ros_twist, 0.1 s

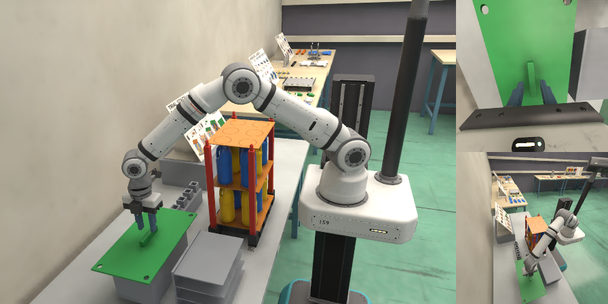R 347 -568 204, 0 0 -100, 0 100 0, 34. Base. Camera 1071 -20 868, -85 -31 -43, -32 95 -5

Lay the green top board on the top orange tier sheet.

twist: {linear: {x: -0.004, y: 0.004, z: -0.081}, angular: {x: 0.00, y: 0.00, z: 0.00}}
gripper: {position: 0.034}
cmd_vel: {linear: {x: 0.000, y: 0.000}, angular: {z: 0.00}}
